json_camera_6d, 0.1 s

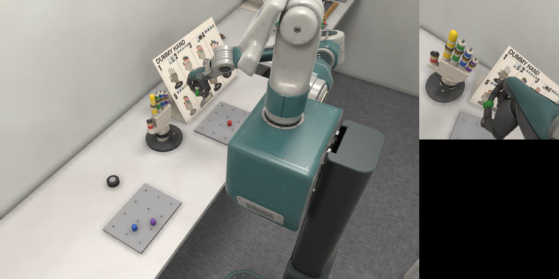R -43 -170 1362, -2 69 72, -75 -48 45, 5, tips 18 32 106, 18 59 108, 7 45 63, -10 42 56, -22 42 51. Base. Camera 1809, 0 -70 -71
{"arm": {"position": [-0.043, -0.170, 1.362], "rotation": [-0.660, 0.534, -0.528, -0.751, -0.484, 0.449], "gripper": 0.005, "thumb": [0.018, 0.032, 0.106], "index": [0.018, 0.059, 0.108], "middle": [0.007, 0.045, 0.063], "ring": [-0.010, 0.042, 0.056], "little": [-0.022, 0.042, 0.051]}, "base": [0.000, 0.000, 0.000]}

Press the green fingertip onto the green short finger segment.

{"arm": {"position": [-0.069, -0.172, 1.330], "rotation": [-0.620, 0.554, -0.556, -0.785, -0.459, 0.417], "gripper": 0.000, "thumb": [0.017, 0.036, 0.105], "index": [0.019, 0.053, 0.105], "middle": [0.007, 0.045, 0.063], "ring": [-0.011, 0.042, 0.056], "little": [-0.022, 0.042, 0.051]}, "base": [0.000, 0.000, 0.000]}
